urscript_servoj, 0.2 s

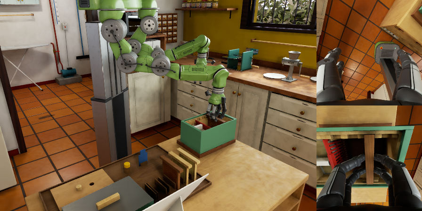R joints -21 20 51 17 34 -107 -3, 580 -8 147, 0 0 -100, 52 85 0, 15, tips 18 -14 146, 18 16 146, -18 16 146, -18 -15 146. L joints 27 -39 95 56 59 -147 123, 395 355 256, 0 0 -100, 0 -100 0, 126, tips 18 74 147, 18 -74 147, -18 -74 147, -18 74 147. Torso joints 835. Base. Camera 787 -1255 725, -38 85 -38, 92 40 -1
servoj([-0.3637, 0.3549, 0.8980, 0.2880, 0.5937, -1.8700, -0.0601]) # right
rq_move(225) # right
set_thumb([0.018, -0.014, 0.146]) # right
set_index([0.018, 0.016, 0.146]) # right
set_middle([-0.018, 0.016, 0.146]) # right
set_ring([-0.018, -0.015, 0.146]) # right
servoj([0.4648, -0.6833, 1.6570, 0.9848, 1.0333, -2.5620, 2.1387]) # left
rq_move(0) # left
set_thumb([0.018, 0.074, 0.147]) # left
set_index([0.018, -0.074, 0.147]) # left
set_middle([-0.018, -0.074, 0.147]) # left
set_ring([-0.018, 0.074, 0.147]) # left
set_torso([0.835])
set_base([0.000, 0.000, 0.0000])

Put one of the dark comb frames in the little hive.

servoj([-0.3646, 0.3618, 0.8848, 0.2872, 0.5888, -1.8606, -0.0640]) # right
rq_move(255) # right
set_thumb([0.018, -0.004, 0.143]) # right
set_index([0.018, 0.002, 0.141]) # right
set_middle([-0.018, 0.002, 0.140]) # right
set_ring([-0.018, -0.002, 0.141]) # right
set_base([0.000, 0.000, 0.0004])
